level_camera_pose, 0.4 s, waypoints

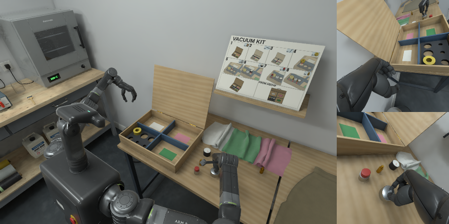R 204 856 607, 0 100 0, 1 0 100, 0, tips 15 35 124, 16 57 125, 6 44 71, -10 41 62, -21 39 56. L -323 725 1120, -1 98 -18, -100 -1 1, 31, tips 15 -23 124, 21 -70 125, 4 -70 125, -12 -70 121, -27 -72 109. Base. Camera 903, -3 60 80, 100 6 0
R551714402500600500501500600000t500500500i500500500m500500500r500500500l500500500 L419681530499598482400499501031t500500500i500500500m500500500r500500500l500500500 B500500500

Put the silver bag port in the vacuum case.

R551710402500600500502500600000t501512496i502489496m500500496r500501496l500500498 L419681530499598482400499502032t500501500
